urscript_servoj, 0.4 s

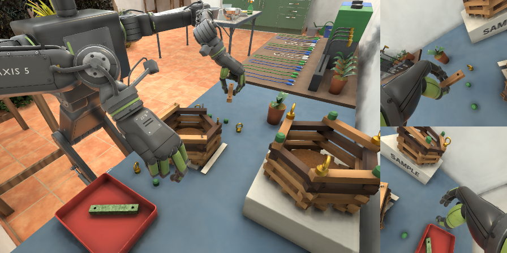R joints 111 45 -108 102 72 -65 62, 557 -188 161, 0 0 -100, 100 1 0, 34, tips 15 22 124, 24 71 125, 7 71 125, -10 40 66, -22 40 59. L joints 98 58 -96 117 57 -81 82, 499 257 119, 0 -1 -100, -94 -34 0, 14, tips 15 -33 124, 23 -62 125, 6 -61 125, -10 -41 57, -22 -42 52. Torso joints 391. Base. Camera 758 -379 482, -45 64 -62, 83 56 -3
servoj([1.9410, 0.7819, -1.8793, 1.7778, 1.2535, -1.1292, 1.0893]) # right
rq_move(165) # right
set_thumb([0.015, 0.022, 0.124]) # right
set_index([0.024, 0.071, 0.125]) # right
set_middle([0.007, 0.071, 0.125]) # right
set_ring([-0.010, 0.040, 0.066]) # right
set_little([-0.022, 0.040, 0.059]) # right
servoj([1.7044, 1.0088, -1.6782, 2.0397, 1.0014, -1.4214, 1.4320]) # left
rq_move(219) # left
set_thumb([0.015, -0.033, 0.124]) # left
set_index([0.023, -0.062, 0.125]) # left
set_middle([0.006, -0.061, 0.125]) # left
set_ring([-0.010, -0.041, 0.057]) # left
set_little([-0.022, -0.042, 0.052]) # left
set_torso([0.391])
set_base([0.000, 0.000, 0.0000])

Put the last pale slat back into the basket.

servoj([1.9393, 0.7834, -1.8803, 1.7804, 1.2502, -1.1271, 1.0922]) # right
set_middle([0.007, 0.072, 0.125]) # right
set_ring([-0.010, 0.041, 0.066]) # right
servoj([1.7789, 0.6257, -1.6539, 1.9288, 1.1471, -1.8022, 1.9360]) # left
rq_move(255) # left
set_thumb([0.016, -0.042, 0.122]) # left
set_index([0.023, -0.057, 0.124]) # left
set_middle([0.006, -0.056, 0.124]) # left
set_ring([-0.010, -0.043, 0.055]) # left
set_little([-0.021, -0.042, 0.051]) # left
set_torso([0.393])
set_base([0.000, 0.000, -0.0001])
